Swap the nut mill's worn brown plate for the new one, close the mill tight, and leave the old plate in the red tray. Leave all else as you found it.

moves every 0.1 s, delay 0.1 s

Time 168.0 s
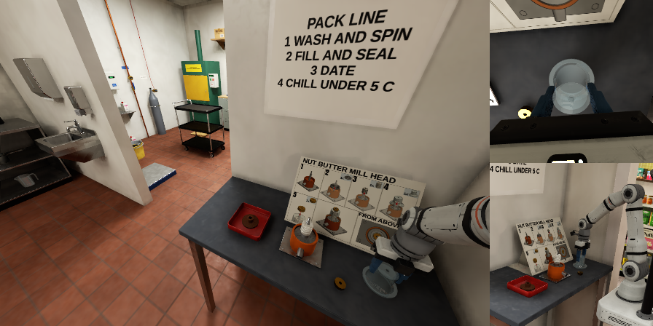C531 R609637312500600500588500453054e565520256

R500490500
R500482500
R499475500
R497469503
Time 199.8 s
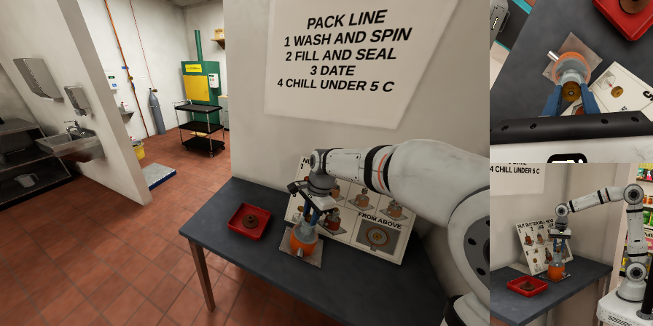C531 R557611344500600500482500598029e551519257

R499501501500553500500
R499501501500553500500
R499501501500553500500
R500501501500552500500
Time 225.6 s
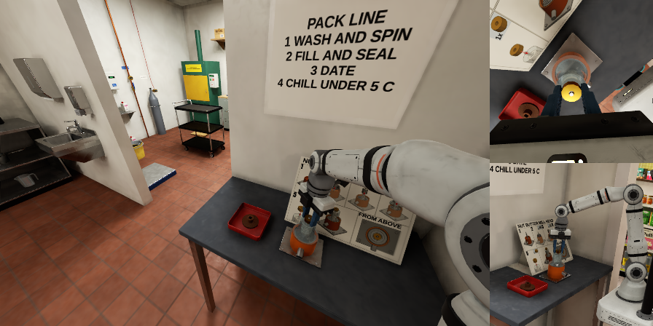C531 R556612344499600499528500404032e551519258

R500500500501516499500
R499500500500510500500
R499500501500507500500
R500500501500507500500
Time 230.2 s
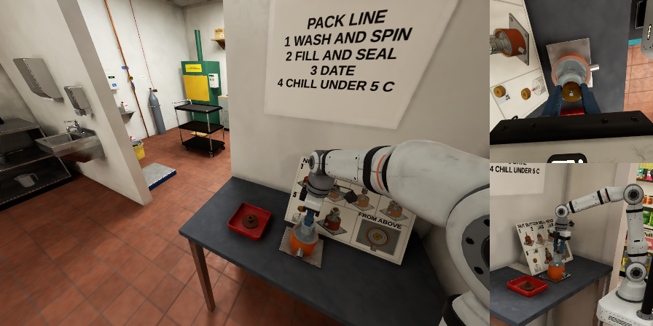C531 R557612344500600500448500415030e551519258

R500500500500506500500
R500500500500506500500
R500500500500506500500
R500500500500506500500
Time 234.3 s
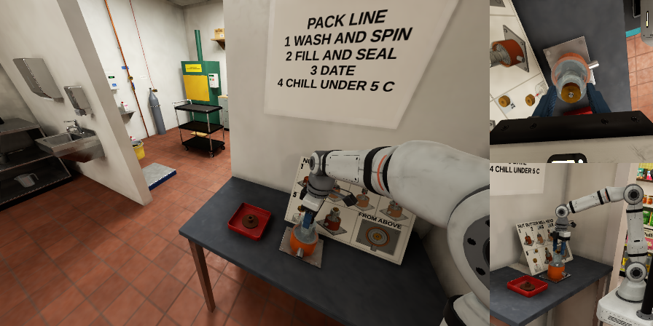C531 R557612344500600500436500423050e551519257

R500493501500499500500
R500486501500497500504
R500480501500496500500
R500477500500495500514
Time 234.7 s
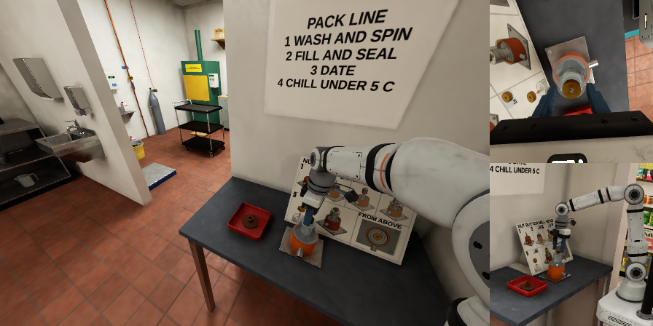C531 R557608344500600500438500421051e551519256

R502475498500493500500
R506475493500490500512
R513478486500488500500
R518482480500487500513
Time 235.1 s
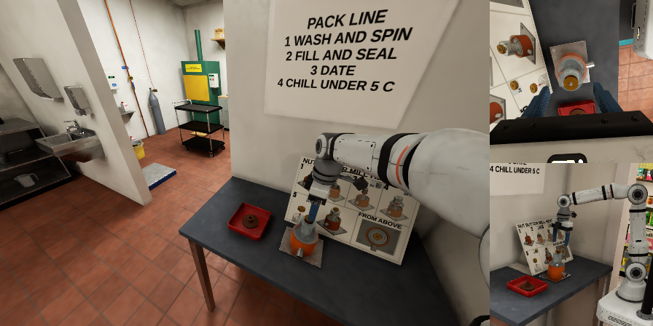C531 R559598342500600500448500414075e551518252

R518485477500486500500
R516486476500486500512
R516486476500486500500
R517486476499486500512
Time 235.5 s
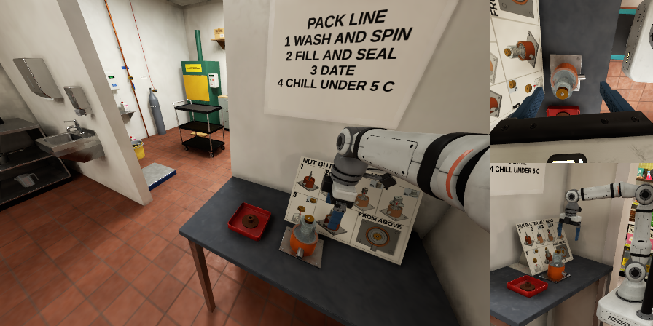C531 R566591332500600500467500405096e551517242

R517486476499486499500
R517486477500487499506
R516487479500488500500
R514489483499490500500
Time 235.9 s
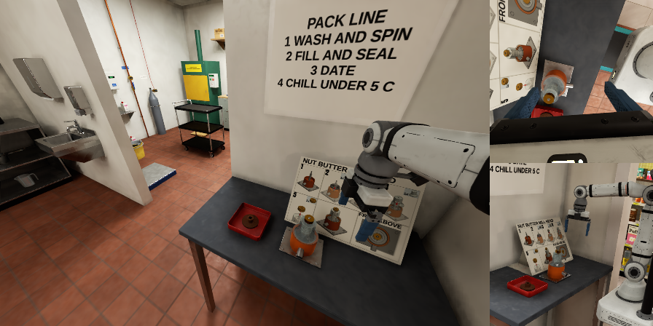C531 R573585322500600501487501401110e549517233

R511492489499492500500
R507494493500495500500
R504497496500497499500
hold
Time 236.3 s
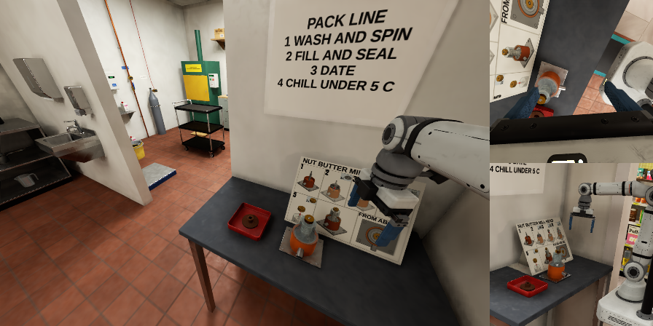C531 R577582317500600500498500400110e547517230

hold
hold
hold
hold
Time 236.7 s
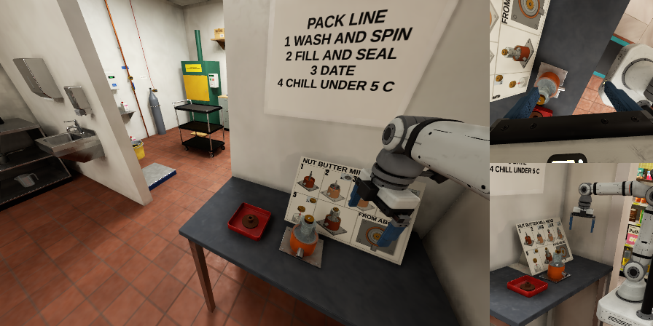C531 R578582317500600500499500400110e547517229

hold
hold
hold
hold
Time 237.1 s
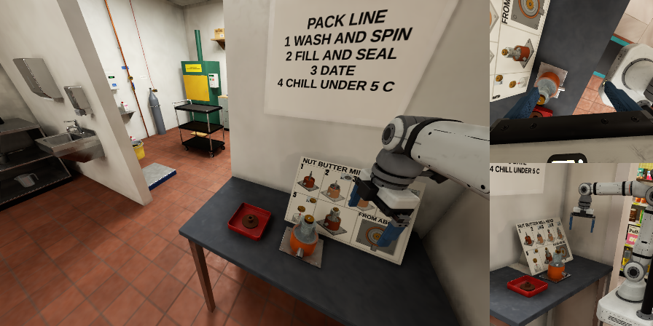C531 R578582317500600500499500400110e547517229

done
